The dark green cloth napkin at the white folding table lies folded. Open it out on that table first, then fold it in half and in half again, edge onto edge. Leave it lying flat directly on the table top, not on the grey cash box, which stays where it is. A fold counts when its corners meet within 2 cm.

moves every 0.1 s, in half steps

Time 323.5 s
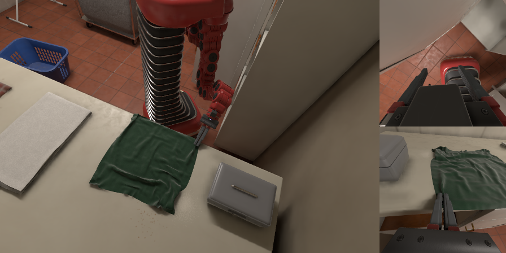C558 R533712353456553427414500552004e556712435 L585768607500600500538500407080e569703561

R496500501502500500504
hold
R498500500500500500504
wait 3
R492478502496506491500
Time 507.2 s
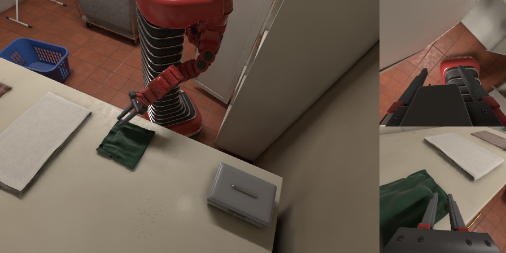C558 R443703374430561465455499589031e500687438 L584768607500600500538500407080e569705561

hold
R498498502
R498498502500500500500
hold
hold
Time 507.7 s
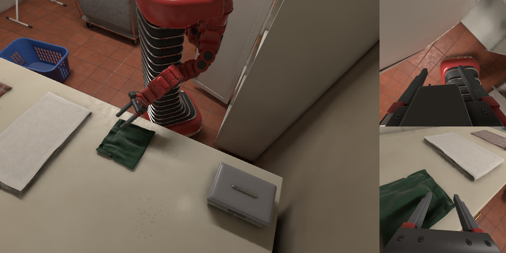C558 R443703374430562465455499589057e500687438 L584768607500600500538500407080e569705561

R504504481500494500468
R511514463500486498500
R513530454501484496500
R511542463503486495500
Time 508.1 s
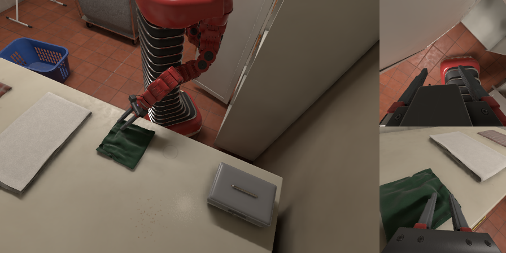C558 R444705369433563461450500586025e501688436 L584768607500600500538500407080e569705561

R507536476
hold
R502508498500498498500
hold
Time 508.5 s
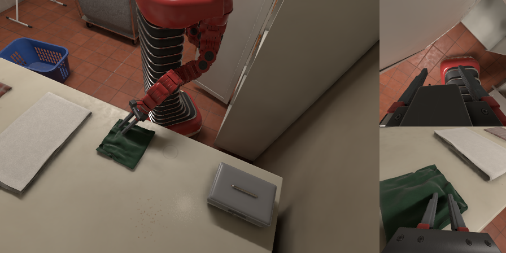C558 R445709366434564460447499585025e502690435 L584768607500600500538500407080e569705561

hold
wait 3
R498500500
R498502500
R498506500
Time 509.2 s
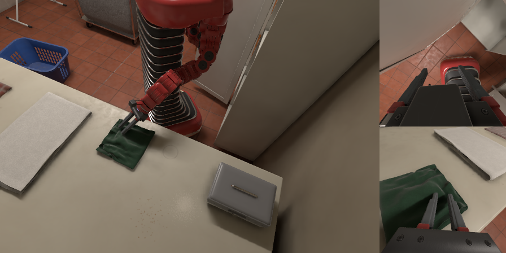C558 R445709366435564459447500585025e502690435 L584768607500600500538500407080e569705561

R498508502
R498508502
R498508502
R498508502
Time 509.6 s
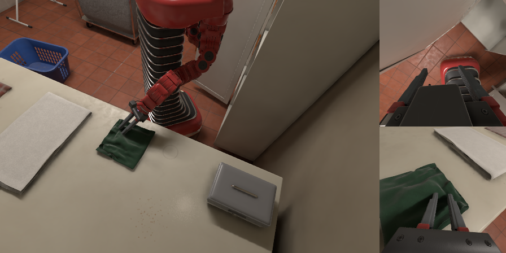C558 R445711366435564459447500585025e502691435 L584768607500600500538500407080e569705561

R498508500
R498508500
R498508500
R498508502
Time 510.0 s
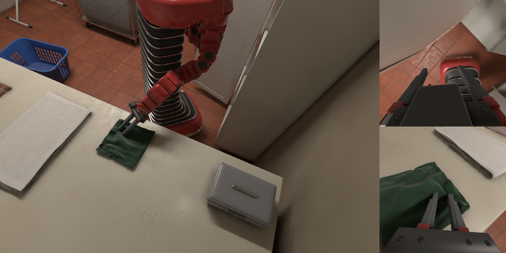C558 R445712366435564459447500585025e502691436 L584768607500600500538500407080e569705561

R498498500
R498498500
hold
hold
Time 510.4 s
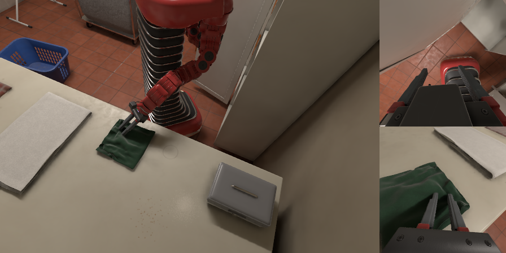C558 R445712366435564459447500585025e502691436 L584768607500600500538500407080e569705561

hold
hold
R498500502
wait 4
R498500500500500500494
hold
hold
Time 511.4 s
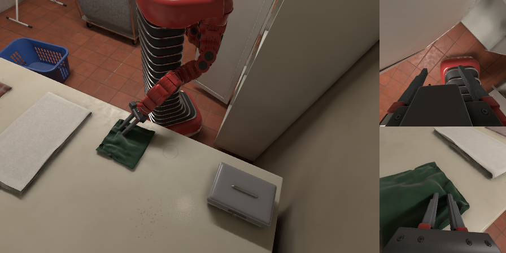C558 R445712366435564459447500585022e502691436 L584768607500600500538500407080e569705561

R498500502500500500494
hold
R498500502500500500496
hold
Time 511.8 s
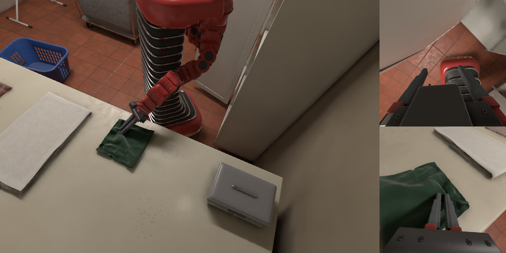C558 R445712366435564459447500585008e502692436 L584768607500600500538500407080e569705561

R500500500500500500497
hold
hold
R498500500
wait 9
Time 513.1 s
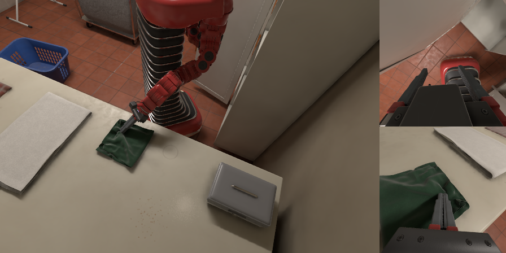C558 R445712366434564459447500585000e502692436 L584768607500600500538500407080e569705561

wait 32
R500486498
R503470493498500500500
R506458489
R508454488496500503500
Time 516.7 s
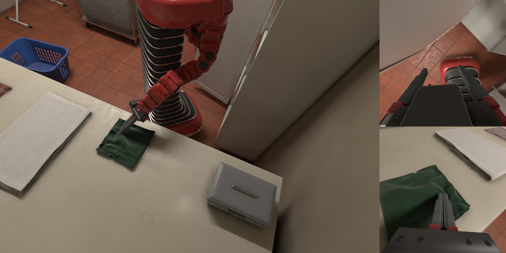C558 R445708365434563459447500585000e502690435 L584768607500600500538500407080e569705561

R506464491
hold
hold
hold
